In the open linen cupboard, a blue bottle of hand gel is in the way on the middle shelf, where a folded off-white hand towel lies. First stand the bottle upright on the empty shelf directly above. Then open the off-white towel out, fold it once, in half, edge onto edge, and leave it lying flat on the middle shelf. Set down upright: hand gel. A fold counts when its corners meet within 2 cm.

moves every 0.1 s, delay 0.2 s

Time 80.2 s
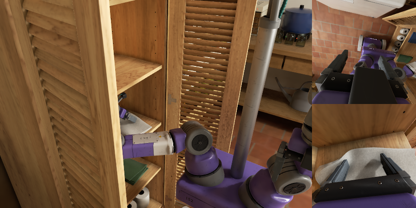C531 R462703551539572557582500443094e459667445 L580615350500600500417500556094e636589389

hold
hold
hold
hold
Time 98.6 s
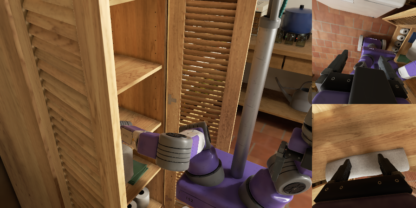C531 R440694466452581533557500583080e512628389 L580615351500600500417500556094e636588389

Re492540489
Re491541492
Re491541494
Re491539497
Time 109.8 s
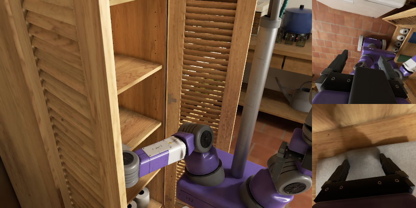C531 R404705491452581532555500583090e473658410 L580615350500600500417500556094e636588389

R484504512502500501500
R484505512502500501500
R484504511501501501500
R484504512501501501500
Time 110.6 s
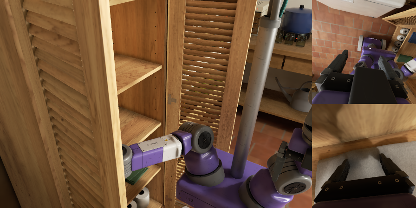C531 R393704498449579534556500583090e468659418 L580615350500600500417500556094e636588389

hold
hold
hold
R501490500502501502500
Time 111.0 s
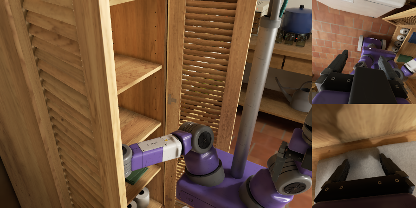C531 R393704498449579535556500583090e468659419 L580615350500600500417500556094e636588389

R503479498504501505500
R511471490505501507500
R522469481505502507500e523495466
R531476474505503505500e530500460
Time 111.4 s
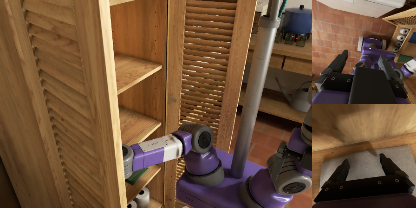C531 R395697496445574538557500582090e471656413 L580615351500600500417500556094e636588389

R537487469504503504500e536504458
R540492467503503503500e541504459
R540493466503503503500e544505463
R540493466503503503500e548506466
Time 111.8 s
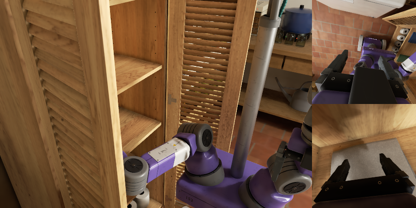C531 R410689484441567545560499580090e486657395 L580615351500600500417500556094e636588389

R540492466502503503503e552508468
R540493467502504503500e555512472
R540492467503504503504e558513477
R539494467503503503500e564504482
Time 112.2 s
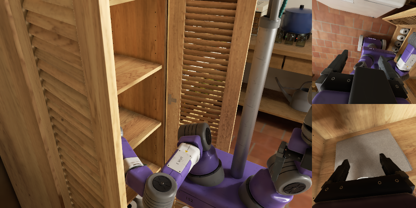C531 R426686471440563549563500577090e503660384 L580615351500600500417500556094e636588389

R537494469502503503500e564491488
R529494476502503502500e553487494
R520496483e536495498
R510499491501501500500e517503500
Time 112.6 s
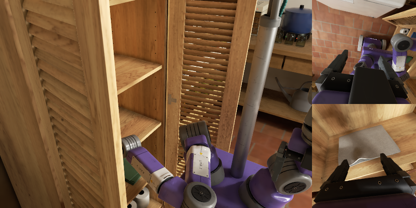C531 R443683456439557555567500574094e535660376 L580615350500600500417500556094e636588389

Re505502500
hold
R500500500
R499501500499500500491
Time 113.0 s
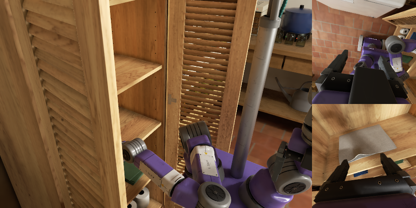C531 R446683454440557556568499574094e540660376 L580615351500600500417500556094e636588389

R491505504498499498500
R482510508497497496476
R472516513495494494500e456479506
R465520516494493492462e444480511
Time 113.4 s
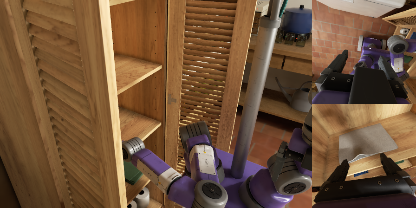C531 R443684455440559554567500574094e537658376 L580615350500600500417500556094e636588389

R464521517494493492500e443482516
R467522516494493493488e448487519
R477522511495495495500e463498514
R487522505
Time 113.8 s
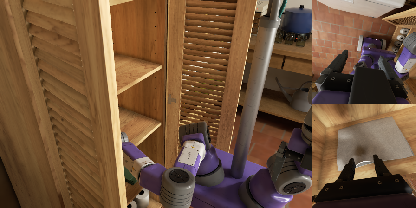C531 R427694463443571541558499581052e510649382 L580615351500600500417500556094e636588389

R495521501499499499500
R499519500
R500512501
R501504500
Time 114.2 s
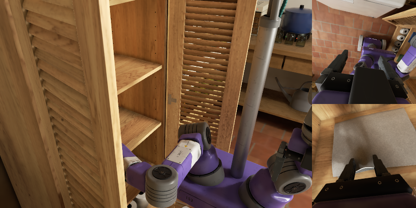C531 R424702464444574538556500583052e504651384 L580615350500600500417500556094e636588389

hold
hold
R500501500
hold
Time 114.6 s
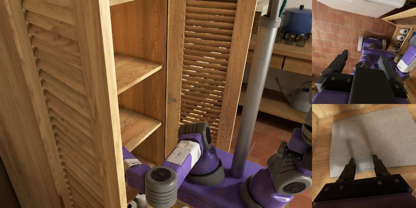C531 R424704464444573538556500583052e504653384 L580615351500600500417500556094e636588389

R500502500
hold
R500502500500500500500
hold
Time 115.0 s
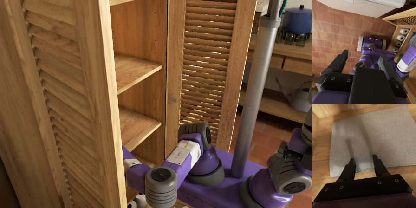C531 R424704464444573538556500583052e504653384 L580615350500600500417500556094e636588389

hold
R500502500500500500509
R501502502
R503502504500500499521
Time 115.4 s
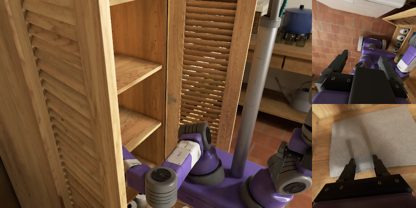C531 R424704464443573538556500583052e504653384 L580615350500600500417500556094e636588389

R503502505
R503502506500500499512
R504503507
R503502506500499500508
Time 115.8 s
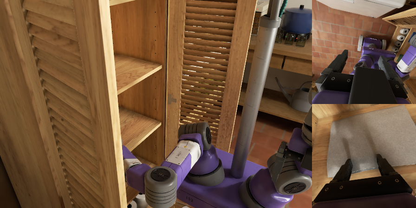C531 R425704466444573539557500582080e504653384 L580615350500600500417500556094e636588389

R504502506
R503503505
hold
hold
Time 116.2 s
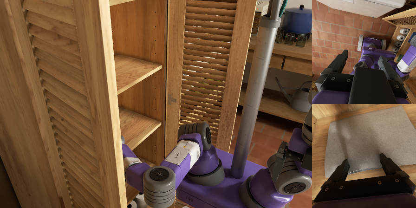C531 R426704468443573538556500583092e503653385 L580615350500600500417500556094e636588389

hold
R501490500501501500500
R504479499501501501500
R512470493502502503500e522488492
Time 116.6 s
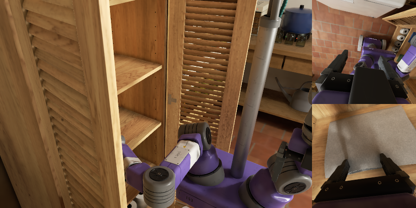C531 R427703468443573538556500583092e503652385 L580615350500600500417500556094e636588389

R521467485504504504500
R529472477505505505500
R535479473505506506500e564509483
R536482472505506506500e566520487
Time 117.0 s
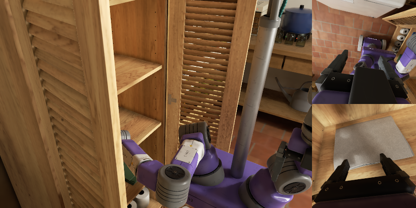C531 R435690462441568545560499580092e519648380 L580615350500600500417500556094e636588389

R534483474505506506500e562526493
R527487480504505505500e549523498
R519491486503503503500e533512502
R509496493501502501500e517503501
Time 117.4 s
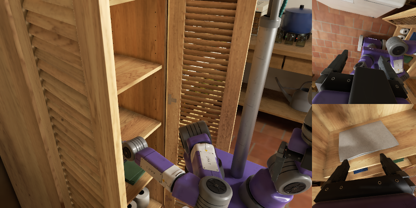C531 R450683451439559554566500575092e545657376 L580615350500600500417500556094e636588389

R503499497
hold
hold
hold
